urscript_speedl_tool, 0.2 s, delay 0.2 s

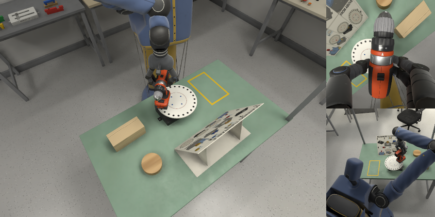R -28 683 607, 0 100 -1, -98 0 19, 45, tips 0 -34 176, 15 33 178, -15 34 178. Base. Camera 1853, -3 83 55, 100 3 0

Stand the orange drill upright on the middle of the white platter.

speedl(in_tool([-0.102, -0.133, 0.083, 0.01, 0.00, -0.50]), a=5)
rq_move(203)
set_thumb([0.000, 0.000, 0.000])
set_index([0.000, 0.000, 0.000])
set_middle([0.000, 0.000, 0.000])
set_base([0.000, 0.000, 0.00])
